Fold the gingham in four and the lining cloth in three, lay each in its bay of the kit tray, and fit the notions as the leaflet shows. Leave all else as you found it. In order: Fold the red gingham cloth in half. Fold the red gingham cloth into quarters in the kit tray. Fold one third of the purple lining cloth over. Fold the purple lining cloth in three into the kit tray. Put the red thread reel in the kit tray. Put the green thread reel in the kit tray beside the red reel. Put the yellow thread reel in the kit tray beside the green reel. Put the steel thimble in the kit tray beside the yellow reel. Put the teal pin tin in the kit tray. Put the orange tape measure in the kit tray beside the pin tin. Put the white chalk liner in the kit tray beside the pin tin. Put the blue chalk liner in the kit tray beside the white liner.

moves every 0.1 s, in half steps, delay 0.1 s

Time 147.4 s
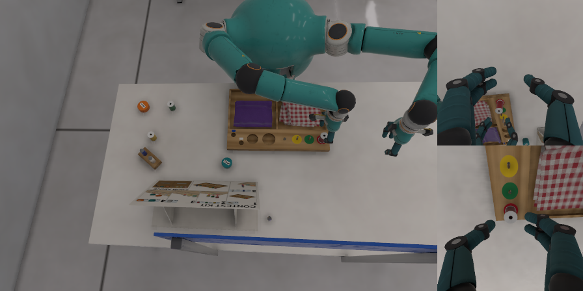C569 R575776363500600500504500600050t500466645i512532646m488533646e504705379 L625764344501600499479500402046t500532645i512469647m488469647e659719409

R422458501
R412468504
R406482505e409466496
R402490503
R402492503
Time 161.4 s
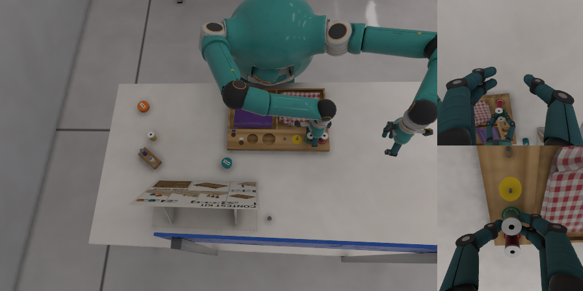C569 R566791363500600500504500600020t500481645i512521646m488516646e493715371 L625763344501600499479500402046t500532645i512469647m488469647e659718409

Rt500497500i500504500m500504500
Rt500491500i500509500m500511500
Rt500487500i500512500m500515500
Ri500507500m500512500
hold
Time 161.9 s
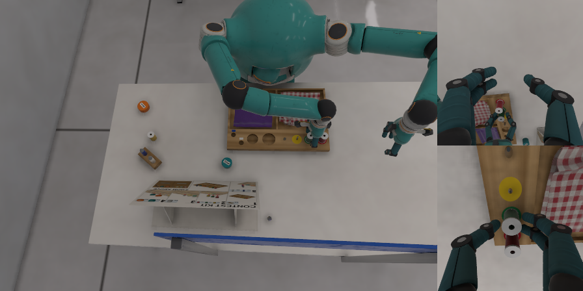C569 R566791363500600500504500600039t500472646i512530646m488526647e493715371 L625763344501600499479500402046t500532645i512469647m488469647e659718409

hold
Rt500499500
hold
hold
R500476500
R498450500
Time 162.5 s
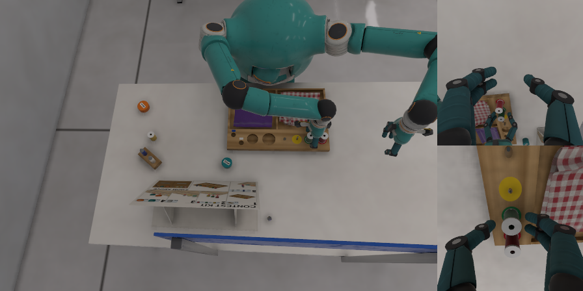C569 R565790363500600500504500600050t500466645i512533646m488533647e493715371 L625764344501600499479500402046t500532645i512469647m488469647e659718409

R488428501
R472422503
R448434503
R426454505
R412468506e414468504
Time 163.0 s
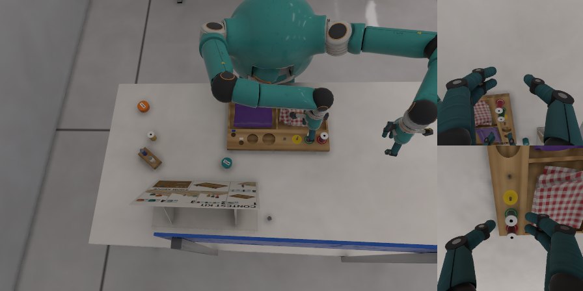C569 R557772364500600500504500600050t500466645i512533646m488533647e485705372 L625764344501600499479499402046t500532645i512469647m488469647e659718409

R408478508
R406484509502496502500
R404486509502494502500
R406488507500494500500
R406490507500494500500
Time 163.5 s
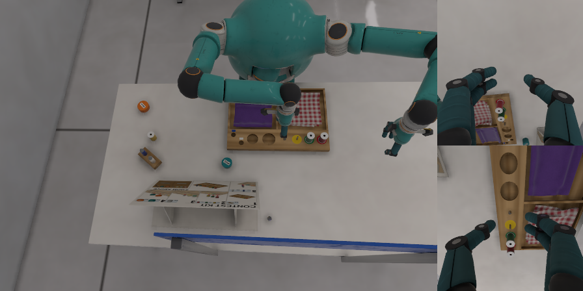C569 R531767366501600500501500600050t500466645i512533646m488533647e460700374 L625764344501600499479500402046t500532645i512469647m488469647e659718410

R404492507500494502500
R404494507502496502500e413500534
R404496505502496502500
R402496503500494502500
R402496503500494502500
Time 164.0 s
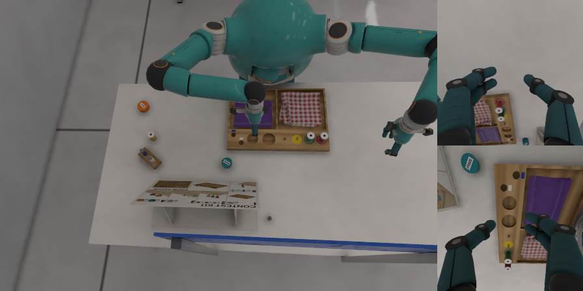C569 R505765367500600500496500600050t500466645i512533646m488533647e434700383 L625763344501600499479499402046t500532645i512469647m488469647e659718410

R404494505500494500500
R406494507500494500500e427510563
R406496507500496502500
R408500506500494502500
R406504505502492502500
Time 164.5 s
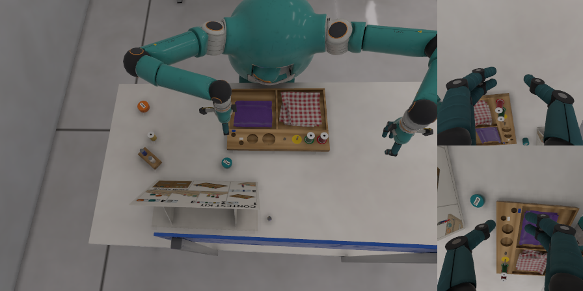C569 R478764369500600500491500600050t500466645i512533646m488533647e412704399 L625763344501600499479499402046t500532645i512469647m488469647e659717410

R406504505500494500500
R404504505500494500500
R402504505500492502500
R402506505500492502500
R404506507500492500500
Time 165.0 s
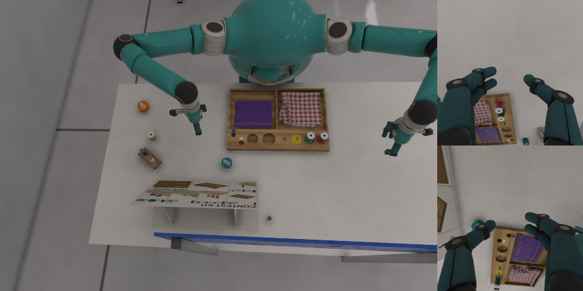C569 R452765370500600500484500599050t500466645i512533646m488533647e398710419 L625763344501600499479499402046t500532645i512469647m488469647e659717410

R402506507500494502500
R402508507500494502500
R406512505500492500500e489518553
R408514504500492500500
R406516505500492502500
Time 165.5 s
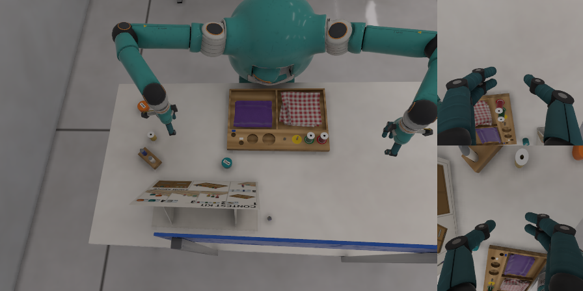C569 R425768371501600500477500597050t500466645i512533646m488533647e393715437 L625764344501600500479500402046t500532645i512469647m488469647e659718410

R410526504500492502500
R418540503500494502500
R432548502498496502500
R448550501498496500500e497510512
R462542501
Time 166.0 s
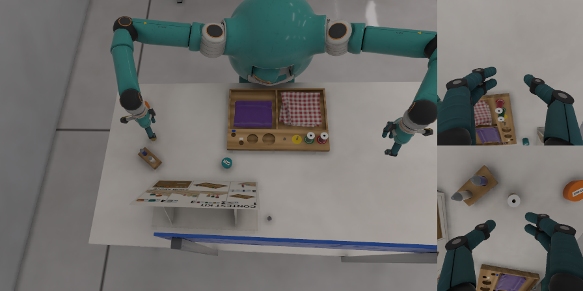C569 R403778372500600500471500596050t500466645i512533646m488533647e392717446 L625763344501600499479499402046t500532645i512469647m488469647e659718410

R474528500
R486516501500498502500
hold
hold
hold
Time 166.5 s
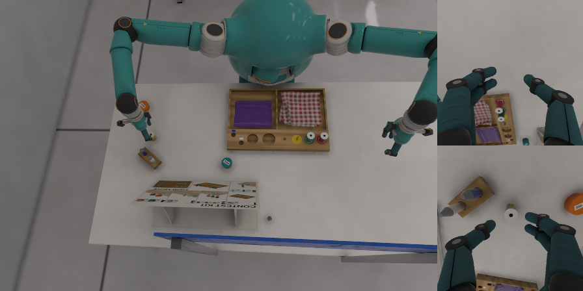C569 R398783372500600500470500595050t500466645i512533646m488533647e392718447 L625764344501600499479500402046t500532645i512469647m488469647e659718410

R500510500
R500522500
R500534500
R500540500
R500540500
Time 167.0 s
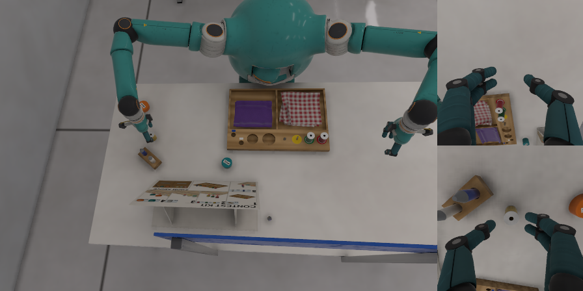C569 R398788372500600500470500595050t500466645i512533646m488533647e392718446 L625763344501600499479500402046t500532645i512469647m488469647e659718410

R500536500
R500526500
R500518502
hold
R502502500
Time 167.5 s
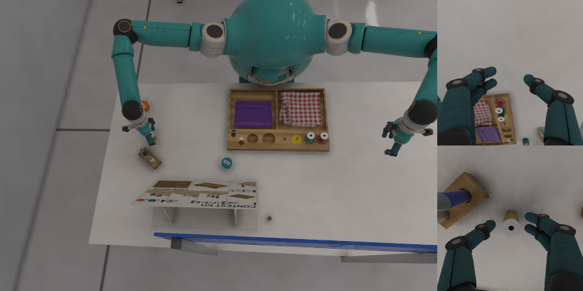C569 R398796373500600500470500595050t500466645i512533646m488533647e392718444 L625763344501600499479500402046t500532645i512469647m488469647e659718410

hold
hold
Rt500504500i500496500m500496500
Rt500505500i500495500m500495500
Rt500505500m500495500
Rt500505500i500495500m500495500
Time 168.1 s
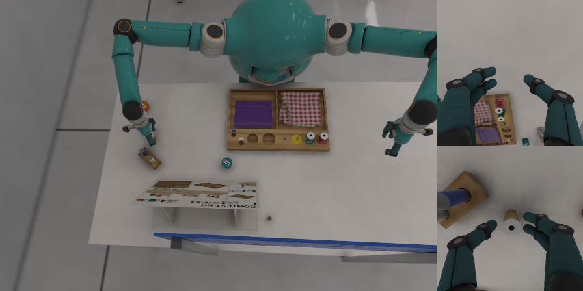C569 R399796372500600500470500595043t500470646i512530646m488530647e392718444 L625763344501600499479500402046t500532645i512469647m488469647e659718410

Rt500505500i500495500m500495500
Rt500505500m500495500
Rt500505500i500496500m500495500
Rt500505500i500496500m500495500
Rt500505500i500496500m500495500
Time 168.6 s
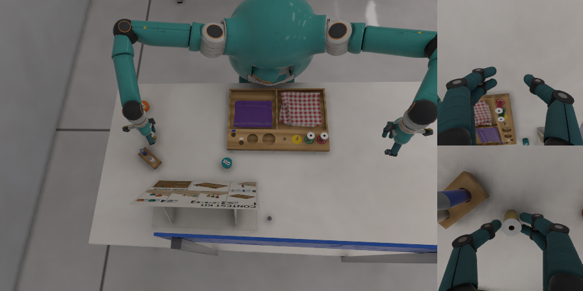C569 R399796372500600500470500595029t500477645i512524646m488523647e392718444 L625763344501600499479500402046t500532645i512469647m488469647e659718410

Rt500505500i500496500m500495500
Rt500502500i500495500m500495500
Rt500499500i500501500m500498500
Rt500505498i500497499m500497499
Rt500511496i500494498m500494498
Rt500513495i500492497m500492497
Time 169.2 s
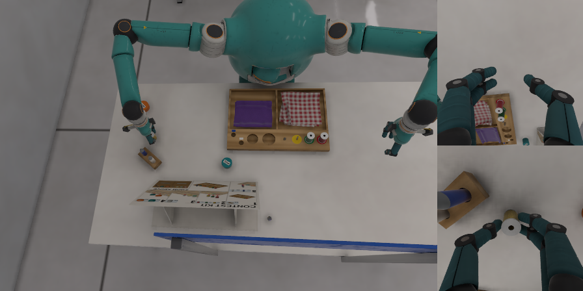C569 R399796372500600500470500595023t500479646i512521647m488518647e392718444 L625763344501600499479500402046t500532645i512469647m488469647e659718410

Rt500509497i500493498m500494498
Ri500492498m500493498
hold
hold
R498474502
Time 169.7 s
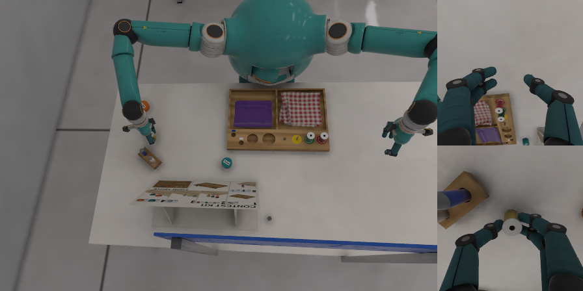C569 R399796372500600500470500595021t500481645i512521646m488518647e392718444 L625763344501600499479500402046t500532645i512469647m488469647e659718410

R500448502
R514428503500502500500
R530420503500504500500
R551428503500506500500t500509497
R567442504502506500500t500511496i500491497m500492497
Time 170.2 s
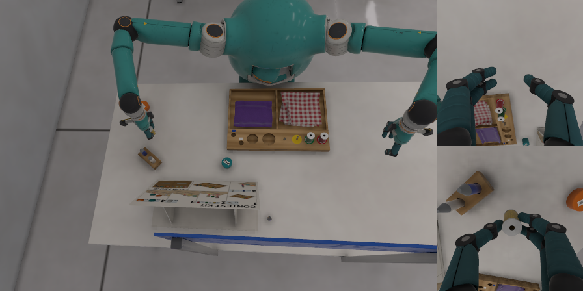C569 R402781373500600500471500596021t500481645i512521647m488518647e392717447 L625763344501600499479500402046t500532645i512469647m488469647e659718410

R578460499502508500500t500512496i500490497m500491497
R584474494500508500500
R590484494500508498500t500510496i500491497m500492497
R594488493500508498500t500508498i500493498m500494498
R596490493502508500500
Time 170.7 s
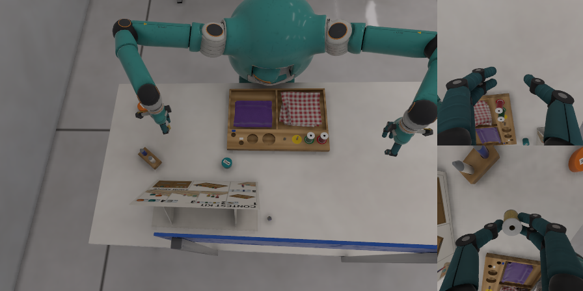C569 R423771373500600500478500598020t500482645i512521646m488518647e392716441 L625763344501600499479500402046t500532645i512469647m488469647e659718410

R596492495502508500500t500508497
R596492493500506498500t500509497e516484438
R594492493500506498500
R594494493500508498500
R594498495500508500500
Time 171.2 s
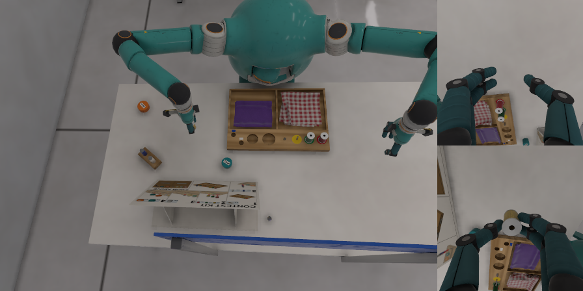C569 R450768371500600500485500599021t500481645i512521646m488518647e397712424 L625763344501600499479500402046t500532645i512469647m488469647e659718409

R594496493500508500500
R594494491500508498500e547476425
R593498490500506498500
R593500490500506498500
R594502491500506498500
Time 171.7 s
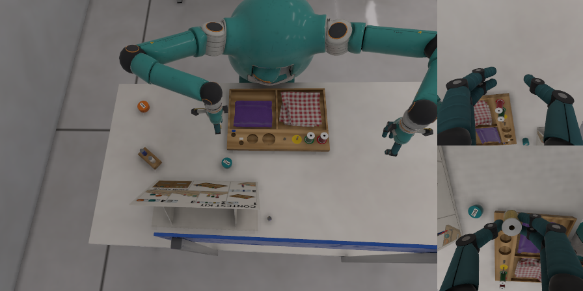C569 R476767369500600500492500600020t500481645i512521646m488518647e409706402 L625763344501600499479499402046t500532645i512469647m488469647e659718410

R596500493500504498500e572482435
R596502493500504500500
R596504491500506500500
R596504491500506498500
R594504491500504498500e585490458
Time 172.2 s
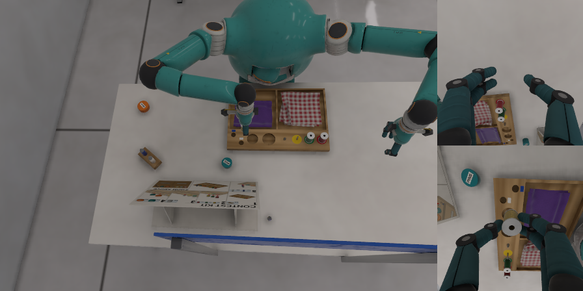C569 R502768367500600500497500600020t500481645i512521646m488518647e430703384 L625763344501600499479500402046t500532645i512469647m488469647e659718410

R594506491500504500500
R592508492498506500500
R592508492498506498500
R592510494500504498500
R590516496500504498500
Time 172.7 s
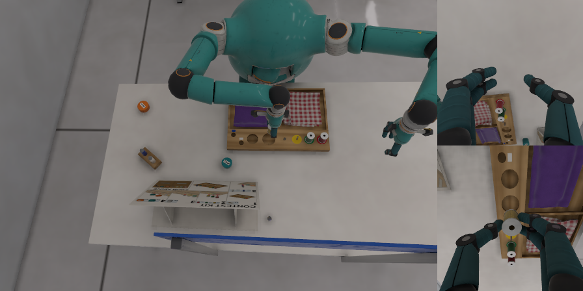C569 R528770365500600500502500600020t500482645i512521646m488518647e455702374 L625763344501600499479500402046t500532645i512469647m488469647e659718410

R586524496t500510496i500491497m500493497
R572534495t500511496m500492497e574514491
R556542495t500508497i500493498m500494498
R540538496t500510497i500492498m500493498
R526530500t500508497i500493498m500494498
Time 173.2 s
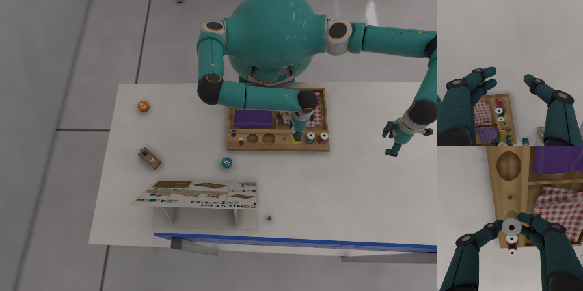C569 R549778364500600500504500600020t500482645i512520646m488517646e476706371 L625763344501600499479499402046t500532645i512469647m488469647e659718410

R514516501
hold
hold
hold
R500504500
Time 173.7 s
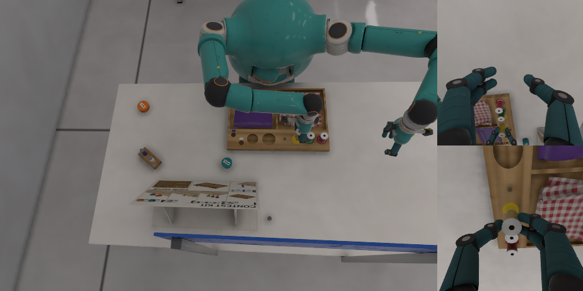C569 R553782364500600500504500600020t500482645i512521646m488517646e480708370 L625763344501600499479500402046t500532645i512469647m488469647e659718410

R500508498
R500510498
R502510498
R500510500
R500510500
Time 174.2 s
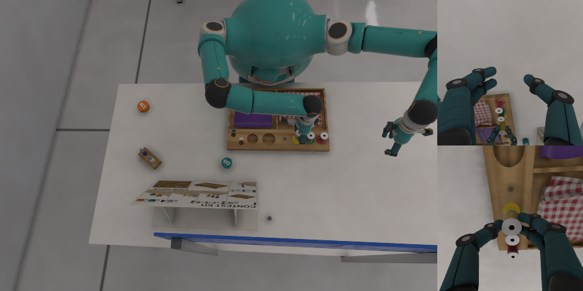C569 R553784364500600500504500600020t500482645i512521646m488517646e480709370 L625763344501600499479500402046t500532645i512469647m488469647e659718410

hold
hold
hold
R500504500
R500510500
R500516500
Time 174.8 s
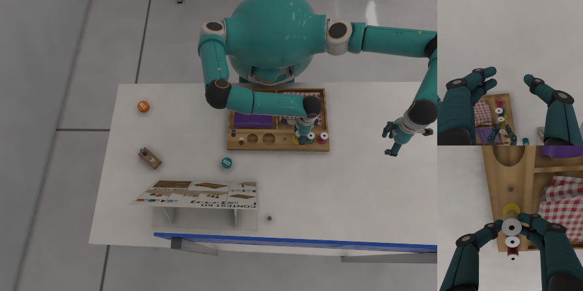C569 R553785364500600500504500600020t500482645i512521646m488517646e480710369 L625763344501600499479500402046t500532645i512469647m488469647e659718410

R500516500
R500516500
R500514500
R500512500
R500508500
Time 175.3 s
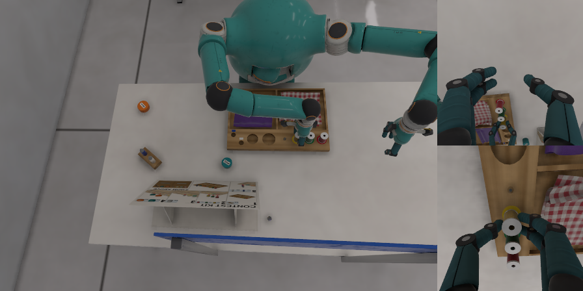C569 R553789364500600500504500600020t500482645i512521646m488517646e480712369 L625763344501600499479500402046t500532645i512469647m488469647e659718410

hold
hold
hold
Rt500504499i500496499m500497499
Rt500500501i500499500m500499500
Rt500499500i500502500m500502500
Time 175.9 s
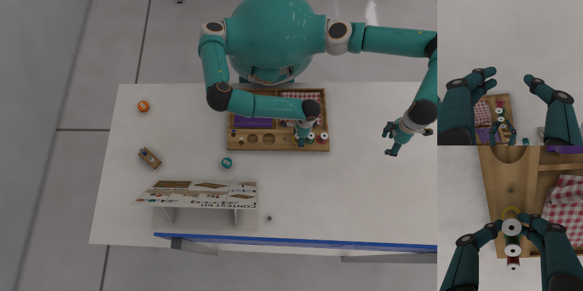C569 R553791364500600500504500600021t500481646i512521646m488518646e481713369 L625763344501600499479500402046t500532645i512469647m488469647e659718410

Rt500498499i500503500m500503500
Rt500497499i500504500m500504500
Rt500491500i500508500m500509500
Rt500487500i500511500m500512500
Ri500508500
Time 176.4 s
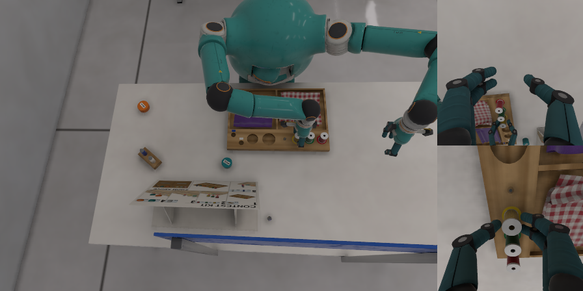C569 R553790364500600500504500600034t500474645i512527647m488524647e481713369 L625763344501600499479500402046t500532645i512469647m488469647e659718410

Ri500504500m500506500
Rm500503500
hold
hold
R500476500t500493500i500508500m500508500 L491498491500506500500t500499500i500501500m500501500
R498452500 L480494482500512500500t500494499i500504499m500504499
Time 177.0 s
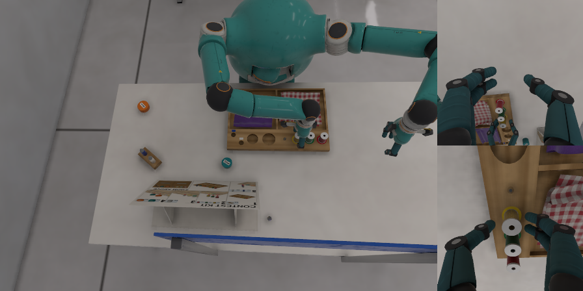C569 R553790364500600500504500600050t500466645i512533647m488533647e481713369 L625763344501600499478500402046t500532645i512469647m488469647e659718410

R498440500500502500500t500494500 L465494473500520500500t500499500i500501500m500501500
R496440500 L455494470498528502500t500494499i500505499m500505499
R488454501500502502500 L451492470496532502500t500499500i500502500m500502500
R480468500500504502500 L449492474494532501500t500496500i500503500m500503500
R470474497500504500500 L446492479494532501500t500501501i500499501m500499501
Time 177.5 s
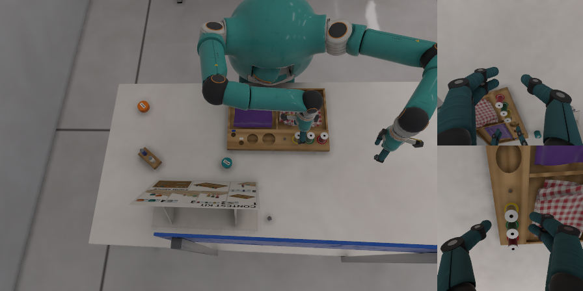C569 R551776364500600500505500600064t500459645i512540647m488540647e478706371 L614762337499600498456498410037t500527645i512473646m488473646e655719400

R463476495 L444490481494530503500i500500501m500500501
R457480496500502500500 L442490481494532503500
R451484494500504500500 L444492479494532503500
R449486493502504500500 L446494479494532503500
R447490493502504500500 L446494479494532503500
